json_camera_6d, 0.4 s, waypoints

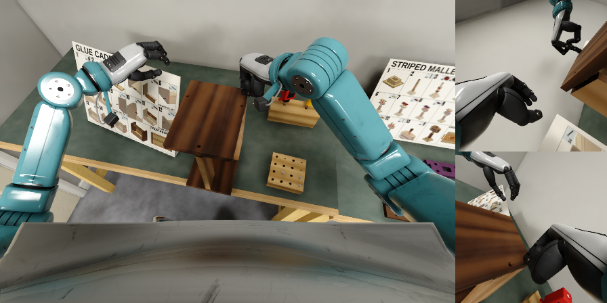R 44 -156 507, -17 29 94, -45 -87 19, 0, tips 21 44 80, 17 46 124, 6 44 74. L -175 -223 517, 42 -25 87, -62 62 48, 21, tips 15 -29 124, 21 -64 126, 4 -65 125. Base. Head 0 62. Camera 1479, 0 -47 -88
{"right": {"position": [0.044, -0.156, 0.507], "rotation": [-0.875, 0.393, -0.282, -0.452, -0.872, 0.189], "gripper": 0.000, "thumb": [0.021, 0.044, 0.080], "index": [0.017, 0.046, 0.124], "middle": [0.006, 0.044, 0.074]}, "left": {"position": [-0.175, -0.223, 0.517], "rotation": [0.662, 0.742, -0.105, -0.619, 0.621, 0.481], "gripper": 0.021, "thumb": [0.015, -0.029, 0.124], "index": [0.021, -0.064, 0.126], "middle": [0.004, -0.065, 0.125]}, "base": [0.000, 0.000, 0.000], "head": [0.000, 1.084]}

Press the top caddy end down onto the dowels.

{"right": {"position": [0.041, -0.165, 0.494], "rotation": [-0.875, 0.394, -0.281, -0.454, -0.870, 0.194], "gripper": 0.000, "thumb": [0.021, 0.045, 0.080], "index": [0.017, 0.051, 0.126], "middle": [0.006, 0.044, 0.074]}, "left": {"position": [-0.175, -0.223, 0.518], "rotation": [0.662, 0.742, -0.105, -0.619, 0.621, 0.481], "gripper": 0.021, "thumb": [0.015, -0.028, 0.125], "index": [0.021, -0.064, 0.126], "middle": [0.004, -0.065, 0.125]}, "base": [0.000, 0.000, 0.000], "head": [0.001, 1.083]}
